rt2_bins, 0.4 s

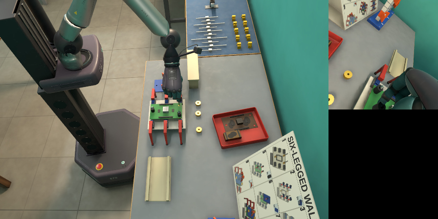R 474 -263 126, 0 -3 -100, -17 -99 3, 1, tips 15 36 124, 16 57 125, 7 45 63, -10 43 56, -22 42 51. Base. Camera 426 -919 972, -2 58 -81, 98 -13 -12

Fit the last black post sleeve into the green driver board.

0 127 129 124 128 128 128 255 130 128 128 128 128 128 128 128 128 128 128 128 128 128 128 128 128 128
